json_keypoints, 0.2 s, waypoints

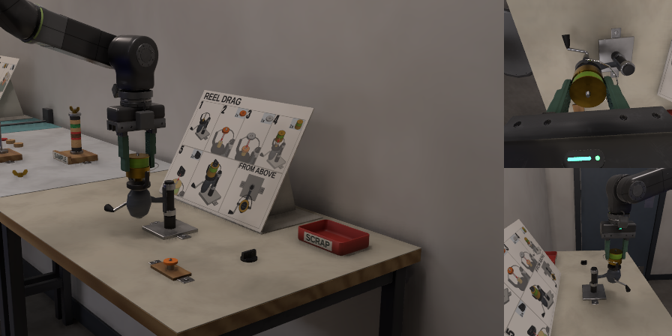R 619 228 163, 0 0 -100, 95 31 0, 48. Camera 365 -1087 469, 35 91 -23, 93 -36 1
{"arm": {"points": [619.2, 228.6, 282.6, 587.0, 217.4, 162.6, 651.4, 238.6, 162.5]}}

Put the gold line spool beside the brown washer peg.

{"arm": {"points": [619.2, 228.2, 294.8, 590.2, 218.2, 174.8, 648.4, 237.4, 174.8]}}
